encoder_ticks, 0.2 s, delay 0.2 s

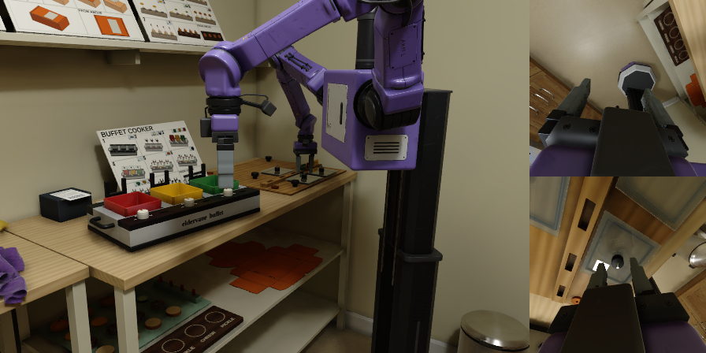R joints 134 42 -72 112 78 -42 -35, 85 -624 57, 0 0 -100, -100 0 0, 44. L joints 168 35 2 114 -21 -71 37, 441 340 270, 0 0 -100, 0 -100 0, 94. Torso joints 844. Base. Camera 453 1180 472, -10 -97 -24, -99 11 1
3569,2529,1226,3318,2936,1566,1645,44,3962,2445,2068,3348,1806,1245,2467,94,844,0,0,2048

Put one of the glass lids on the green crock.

3550,2564,1262,3300,2950,1602,1620,44,3963,2445,2067,3347,1806,1244,2466,94,843,0,0,2048
